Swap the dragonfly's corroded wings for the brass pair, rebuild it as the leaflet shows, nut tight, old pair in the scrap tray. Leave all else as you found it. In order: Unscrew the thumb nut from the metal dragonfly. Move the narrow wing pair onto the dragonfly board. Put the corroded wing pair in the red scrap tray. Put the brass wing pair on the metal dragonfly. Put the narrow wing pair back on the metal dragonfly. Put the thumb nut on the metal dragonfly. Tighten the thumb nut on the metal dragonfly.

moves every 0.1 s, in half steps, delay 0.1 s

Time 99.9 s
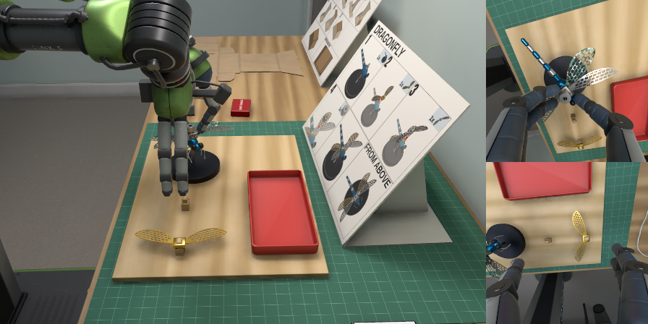C533 R474594399500600500503500400126t500425646i512574647m488574647e389531394 L474604446499600499596500471020t500518645i512482646m488481646e385530496

Lt500502501i500499501m500500501
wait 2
L499500502t500496501i500505500m500505500
L499502502
Lt500495500i500506500m500505500
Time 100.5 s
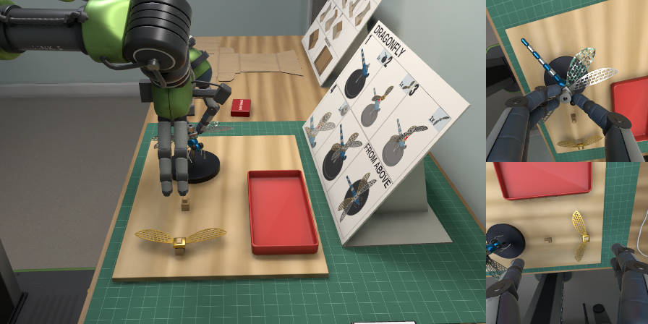C533 R474594399500600500503500400126t500425646i512574647m488574647e389531394 L473604446499600499596500471017t500517646i512484647m488483647e385530496

Lt500494500i500506500m500505500
Lt500498500i500501500m500502500
L499498502500498500500t500489495i500508496m500508497
L500498500500486500500t500480489i500516492m500515493
L499498502500474500500t500478487i500518491m500517491
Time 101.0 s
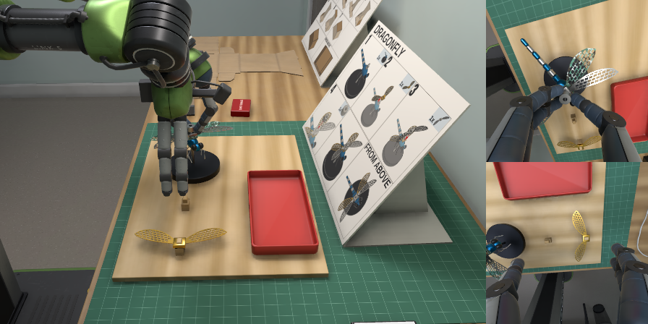C533 R474594399500600500503500400126t500425646i512574647m488574647e389531394 L474605446499600499596500471009t500513646i512487647m488487647e385530496

L499498502498464499500t500480489m500517492
L497496501498460499500t500477487i500519491m500520491
L497496501498458499500t500475486i500521491m500521490
L497496501501458498500m500522490
